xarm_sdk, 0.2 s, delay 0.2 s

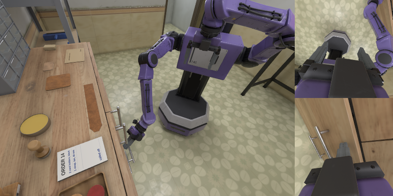R 707 -285 139, 74 -35 -58, 35 -54 77, 0. L 420 -52 600, 0 0 -100, 0 -100 0, 94. Camera 981 -84 899, -66 -22 -72, -37 93 5
right.set_servo_cartesian([707.2, -284.8, 139.2, 127.1, -16.0, 52.9])
right.set_gripper_position(1)
left.set_servo_cartesian([420.0, -52.2, 600.2, 179.9, -0.1, 0.1])
left.set_gripper_position(850)

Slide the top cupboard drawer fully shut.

right.set_servo_cartesian([717.9, -295.4, 139.0, 126.6, -16.2, 53.1])
right.set_gripper_position(50)
left.set_servo_cartesian([421.1, -52.7, 599.5, 180.0, -0.1, 0.0])
